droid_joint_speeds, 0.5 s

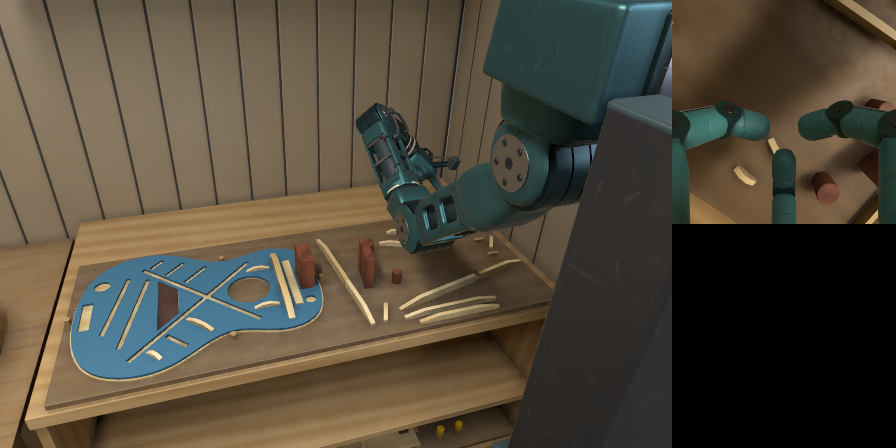R joints -2 41 78 -54 -114 -134, 527 -88 104, -29 -15 -94, -25 97 -8, 24, tips 0 -20 137, 18 10 137, -18 10 136. Torso joints 666. Base. Camera -330 361 665, 82 -24 -52, -28 -96 0

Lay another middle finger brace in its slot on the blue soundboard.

[0.65, 0.09, -0.29, 0.22, 0.02, 0.97, 0.83, 0.000, 0.000, 0.000, 0.000, 0.000, 0.000, 0.000, 0.000, 0.000, 0.000, 0.000, 0.000, 0.000]
